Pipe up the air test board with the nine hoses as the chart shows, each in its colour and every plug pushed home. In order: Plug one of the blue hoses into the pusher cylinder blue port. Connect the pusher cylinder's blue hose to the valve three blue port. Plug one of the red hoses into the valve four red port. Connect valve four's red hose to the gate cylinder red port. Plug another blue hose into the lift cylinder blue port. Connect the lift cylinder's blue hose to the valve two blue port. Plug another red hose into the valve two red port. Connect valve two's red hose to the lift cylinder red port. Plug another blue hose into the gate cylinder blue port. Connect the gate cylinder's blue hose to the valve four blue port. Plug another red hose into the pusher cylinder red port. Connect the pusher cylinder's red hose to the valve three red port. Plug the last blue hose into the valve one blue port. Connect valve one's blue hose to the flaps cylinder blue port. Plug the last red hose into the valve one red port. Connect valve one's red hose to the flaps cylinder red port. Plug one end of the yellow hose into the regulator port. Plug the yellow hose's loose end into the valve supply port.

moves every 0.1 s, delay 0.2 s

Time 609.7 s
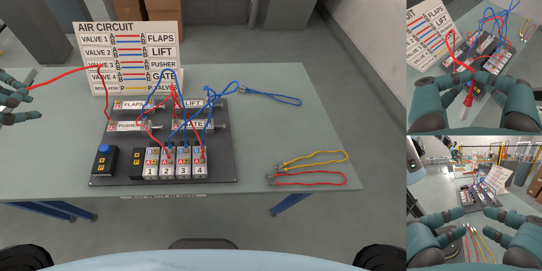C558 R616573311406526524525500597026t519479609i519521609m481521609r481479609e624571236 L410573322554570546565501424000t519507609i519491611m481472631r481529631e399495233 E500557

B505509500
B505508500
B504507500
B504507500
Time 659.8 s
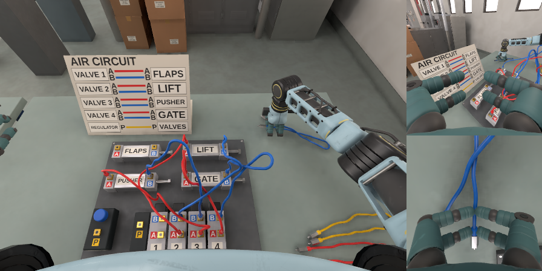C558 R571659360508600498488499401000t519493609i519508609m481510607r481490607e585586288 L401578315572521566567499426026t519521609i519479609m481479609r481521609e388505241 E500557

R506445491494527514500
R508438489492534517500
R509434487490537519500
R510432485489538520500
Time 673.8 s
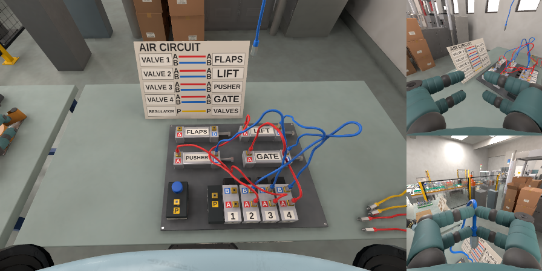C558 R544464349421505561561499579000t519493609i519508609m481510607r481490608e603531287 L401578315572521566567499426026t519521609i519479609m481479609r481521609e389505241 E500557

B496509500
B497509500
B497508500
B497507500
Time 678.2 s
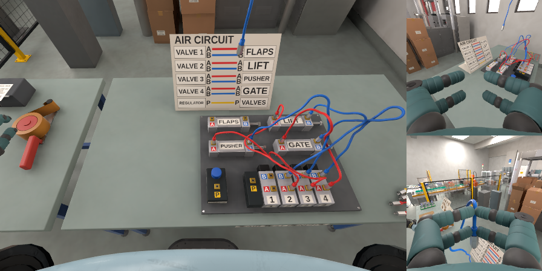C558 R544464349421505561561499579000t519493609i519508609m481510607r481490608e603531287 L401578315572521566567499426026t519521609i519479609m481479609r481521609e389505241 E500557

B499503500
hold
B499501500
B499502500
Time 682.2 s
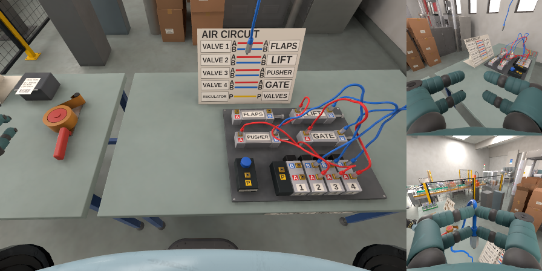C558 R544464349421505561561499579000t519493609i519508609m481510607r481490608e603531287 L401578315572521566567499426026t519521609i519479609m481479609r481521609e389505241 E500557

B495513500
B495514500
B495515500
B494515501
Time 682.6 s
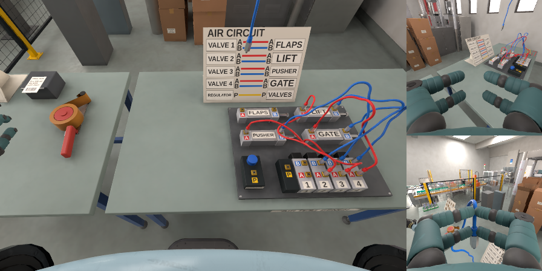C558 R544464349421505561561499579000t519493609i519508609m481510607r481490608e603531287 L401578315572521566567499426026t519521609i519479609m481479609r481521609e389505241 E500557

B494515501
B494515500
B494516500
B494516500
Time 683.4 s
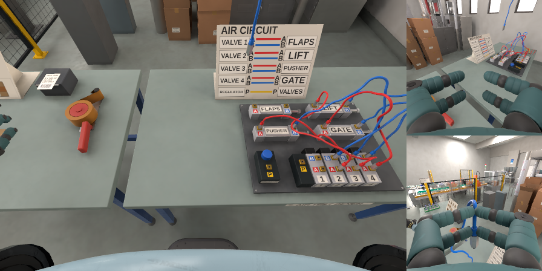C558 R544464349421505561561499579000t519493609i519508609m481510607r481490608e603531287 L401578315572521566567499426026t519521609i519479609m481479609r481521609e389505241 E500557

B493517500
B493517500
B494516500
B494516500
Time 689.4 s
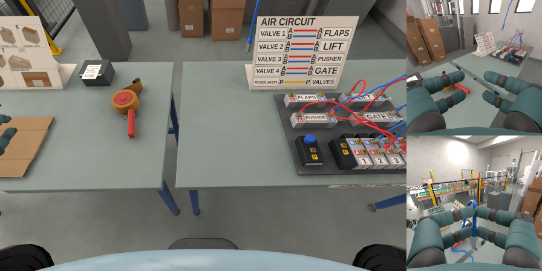C558 R544464349421505561561499579000t519493609i519508609m481510607r481490608e602531287 L401578315572521566567499426026t519521609i519479609m481479609r481521609e388505241 E500557

hold
hold
hold
hold
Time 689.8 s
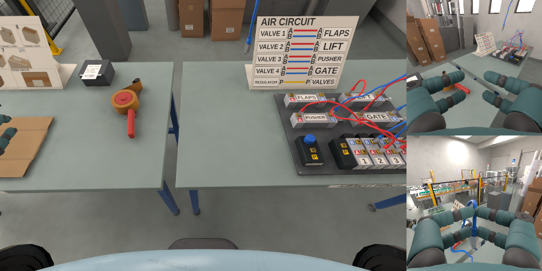C558 R544464349421505561561499579000t519493609i519508609m481510607r481490608e602531287 L401578315572521566567499426026t519521609i519479609m481479609r481521609e388505241 E500557

hold
hold
hold
hold
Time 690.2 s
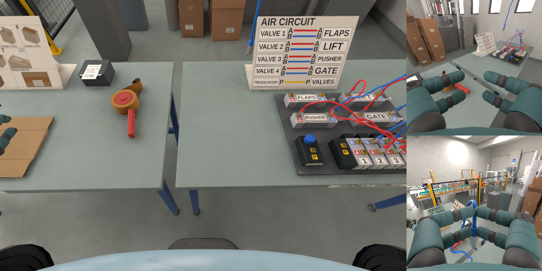C558 R544464349421505561561499579000t519493609i519508609m481510607r481490608e602531287 L401578315572521566567499426026t519521609i519479609m481479609r481521609e388505241 E500557

hold
hold
hold
hold
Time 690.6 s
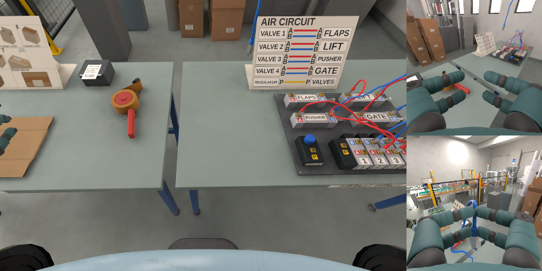C558 R544464349421505561561499579000t519493609i519508609m481510607r481490608e602531287 L401578315572521566567499426026t519521609i519479609m481479609r481521609e388505241 E500557

hold
hold
hold
hold
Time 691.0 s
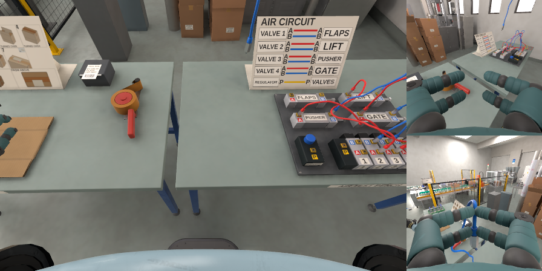C558 R544464349421505561561499579000t519493609i519508609m481510607r481490608e602531287 L401578315572521566567499426026t519521609i519479609m481479609r481521609e388505241 E500557

hold
hold
hold
hold
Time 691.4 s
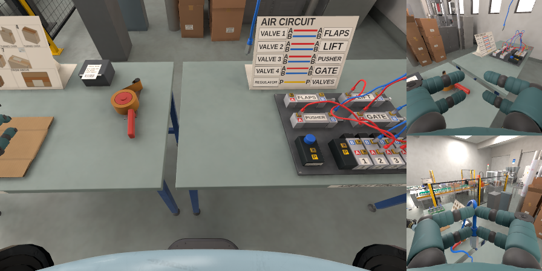C558 R544464349421505561561499579000t519493609i519508609m481510607r481490608e602531287 L401578315572521566567499426026t519521609i519479609m481479609r481521609e388505241 E500557

hold
hold
hold
hold
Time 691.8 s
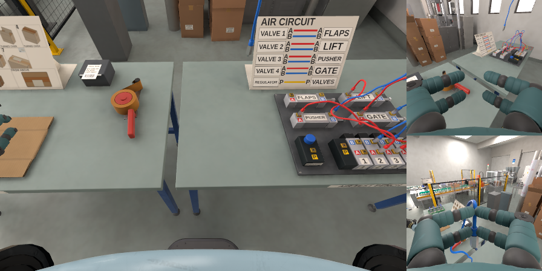C558 R544464349421505561561499579000t519493609i519508609m481510607r481490608e602531287 L401578315572521566567499426026t519521609i519479609m481479609r481521609e388505241 E500557

hold
hold
hold
hold
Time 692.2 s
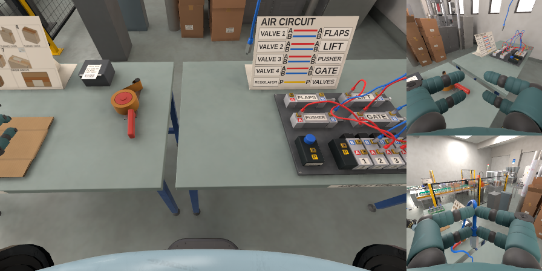C558 R544464349421505561561499579000t519493609i519508609m481510607r481490608e602531287 L401578315572521566567499426026t519521609i519479609m481479609r481521609e388505241 E500557

hold
R504514500502501501500
R508530501505501502500
R511545502506502503500
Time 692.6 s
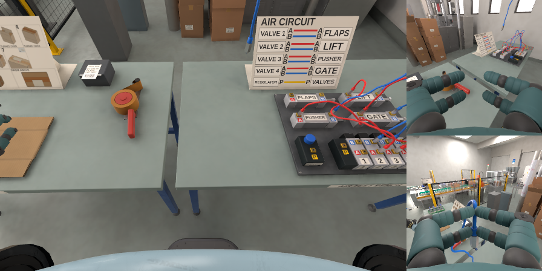C558 R544464349421505561561499579000t519493609i519508609m481510607r481490608e602531287 L401578315572521566567499426026t519521609i519479609m481479609r481521609e388505241 E500557

R512552501506501504500
R512555499506501504500
R511557498506501504500
R510557497506501504500e524542462
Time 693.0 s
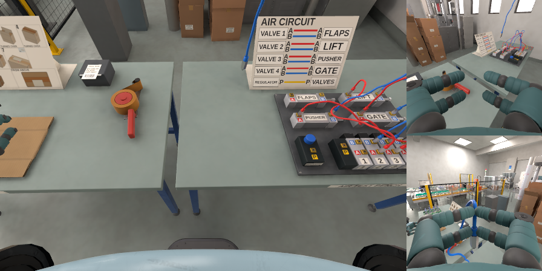C558 R548479350423498563563496577000t519493609i519508609m481510607r481490608e610544283 L401578315572521566567499426026t519521609i519479609m481479609r481521609e388505241 E500557

R510558498506500504500
R510558498505500504500
R511558500505501504500
R512558500505501504500
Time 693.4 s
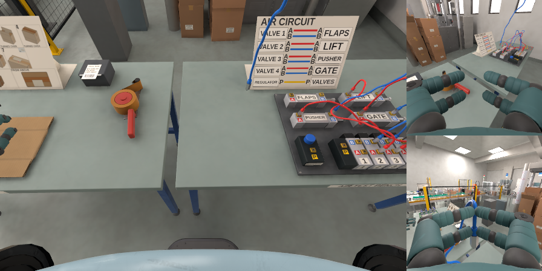C558 R552499349424489564565494576000t519493609i519508609m481510607r481490608e618559270 L401578315572521566567499426026t519521609i519479609m481479609r481521609e388505241 E500557

R512558501505501504500
R513557501504501504500
R514557502504502504500
R515557502504503504500
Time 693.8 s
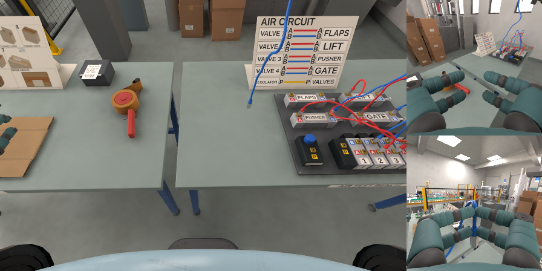C558 R555518350425481564566493575000t519493609i519508609m481510607r481490608e619573259 L401578315572521566567499426026t519521609i519479609m481479609r481521609e388505241 E500557

R516557501503505503500
R517556501502507503500
R519555500502510502500
R520555500501513501500
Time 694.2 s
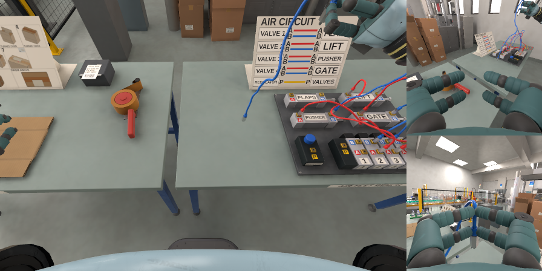C558 R561538351429475566569492572000t519494608i519508609m481510607r481490608e612591251 L401578315572521566567499426026t519521609i519479609m481479609r481521609e388505241 E500557

R522554498500515501500
R523553497499518501500
R524552495498521500500e476517460
R526551492496525500500
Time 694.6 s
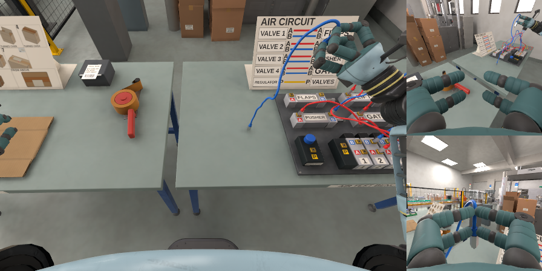C558 R568557351441473576580493560000t519494608i519508609m481510607r481490608e602603241 L401578315572521566567499426026t519521609i519479609m481479609r481521609e388505241 E500557

R528549489495528500500
R530547487495530501500
R532545486494531502500e495493459
R534542484495532503500e523475464
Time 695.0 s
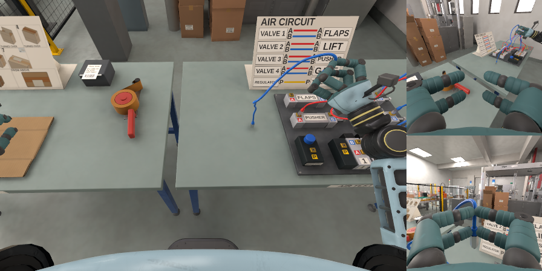C558 R577575349466477591594495534000t519494608i519508609m481510607r481490608e593608227 L401578315572521566567499426026t519521609i519479609m481479609r481521609e388505241 E500557

R535539482495532503500e527473471
R538539480495532503500e512483479
R540540479494532503500
R540538480494531503500
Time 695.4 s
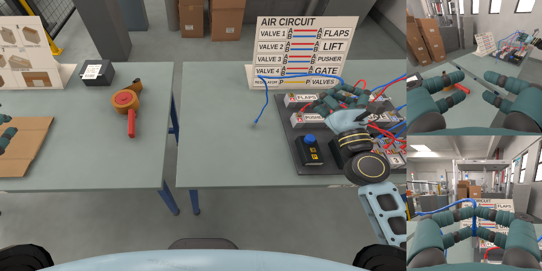C558 R590589344502482598600499498000t519494608i519508609m481510607r481490608e595603214 L401578315572521566567499426026t519521609i519479609m481479609r481521609e388505241 E500557

R541536480495531503500
R542535482495529503500t500508494m500490493
R543535483495528503500
R544536486495527503500m500489492
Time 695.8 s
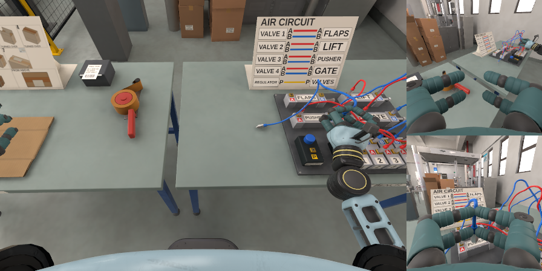C558 R605602336538489592593501462000t519494608i519508609m481509607r481491607e591604210 L401578315572521566567499426026t519521609i519479609m481479609r481521609e388505241 E500557

R544536489495526503500t500509494m500493495r500506496
R543537494495524504500r500507496
R543537498495523505500
R543535504495520505500i500485488
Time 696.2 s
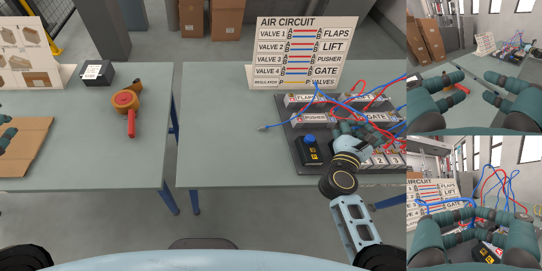C558 R620615331564495576577500436000t519494608i519508609m481506605r481495604e583609212 L401578315572521566567499426026t519521609i519479609m481479609r481521609e388505241 E500557

R543532510496516505500t500509493m500492495
R542525517497511504500
R541519521498507504500
R537511523m500492494
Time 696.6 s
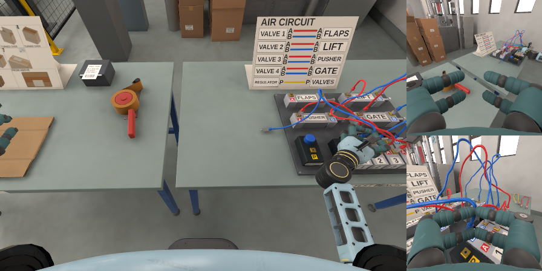C558 R635627332580502561561500420000t519494608i519508610m481506605r481495605e579613223 L401578315572521566567499426026t519521609i519479609m481479609r481521609e388505241 E500557

R532505520
R521500514
hold
hold
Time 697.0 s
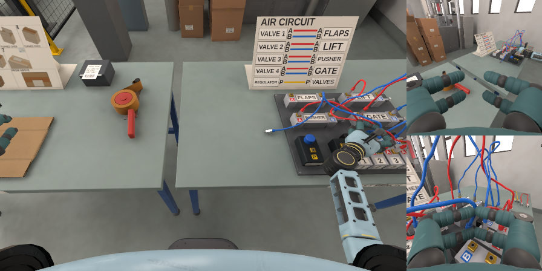C558 R647631339582505557557500418000t519494608i519508610m481506606r481495605e582614234 L401578315572521566567499426026t519521609i519479609m481479609r481521609e388505241 E500557

R501499500
hold
hold
hold
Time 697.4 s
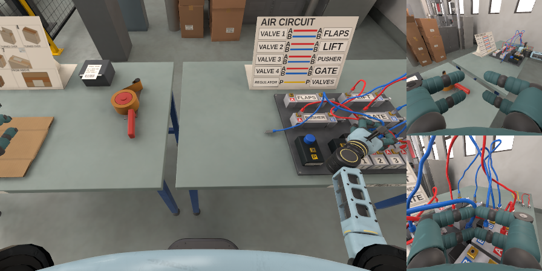C558 R649631340582505557557500418000t519494608i519508610m481506606r481495605e583613237 L401578315572521566567499426026t519521609i519479609m481479609r481521609e388505241 E500557

hold
R500500500
hold
R500501501
Re504499501
hold
R501499499
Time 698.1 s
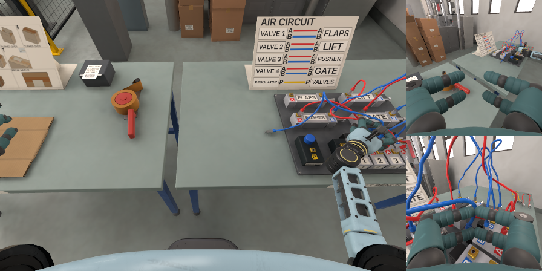C558 R649631341582505557557500418000t519494608i519508610m481506606r481495605e583613237 L401578315572521566567499426026t519521609i519479609m481479609r481521609e388505241 E500557

hold
hold
Re488504503
Re477508506
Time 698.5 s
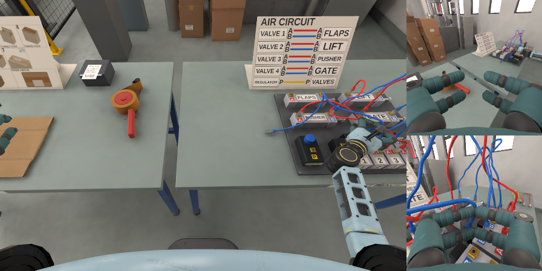C558 R648631341582506557557500418000t519494608i519508610m481506606r481495605e584613237 L401578315572521566567499426026t519521609i519479609m481479609r481521609e388505241 E500557

Re468510509
R496498495e467509505
R486491488500500499500e469507493
R475484481501499499500e474505479
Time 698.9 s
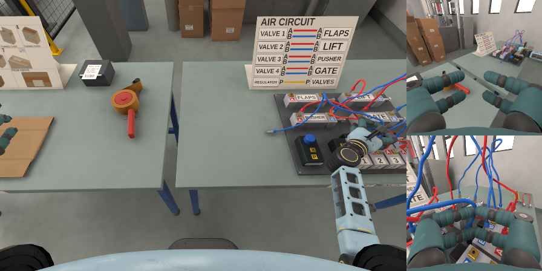C558 R649631341582506557557500418000t519494608i519508610m481506606r481495605e578615238 L401578315572521566567499426026t519521609i519479609m481479609r481521609e388505241 E500557

R466476477503495497500
R461470479506489495500
R458466485511478490500
R457466491514470488500
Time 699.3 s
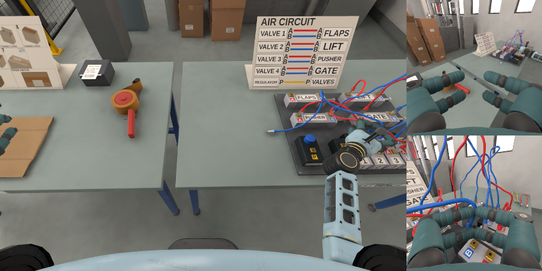C558 R641627336581505559559500419000t519494608i519508610m481506606r481495605e569617233 L401578315572521566567499426026t519521609i519479609m481479609r481521609e388505241 E500557

R455468496514464487500
R453469499513463488500
R451470502511462490500
R450471504509464491500
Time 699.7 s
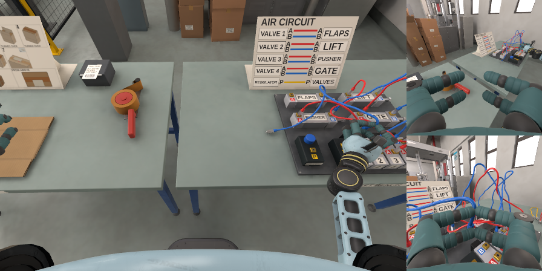C558 R627614333560486579580501440000t519494608i519508610m481506606r481495605e575613216 L401578315572521566567499426026t519521609i519479609m481479609r481521609e388505241 E500557

R450471506506466493500
R451470509503470494500
R452470513499474495500
R453470516496478496500e528479514
